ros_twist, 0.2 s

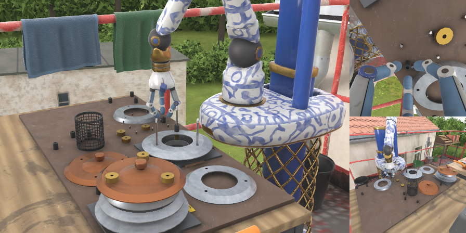R 312 -106 848, -3 2 -100, 58 -81 -4, 26, tips 0 -21 146, 19 11 146, -18 10 146. Base. Camera 955 1092 1361, -46 -81 -36, -87 50 0

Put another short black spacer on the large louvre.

twist: {linear: {x: 0.001, y: 0.001, z: -0.047}, angular: {x: 0.00, y: 0.00, z: 0.00}}
gripper: {position: 0.020}
thumb: {thumb_x: 0.000, thumb_y: 0.015, thumb_z: 0.001}
index: {index_x: -0.010, index_y: -0.005, index_z: 0.004}
middle: {middle_x: 0.011, middle_y: -0.010, middle_z: 0.003}
cmd_vel: {linear: {x: 0.000, y: 0.000}, angular: {z: 0.00}}
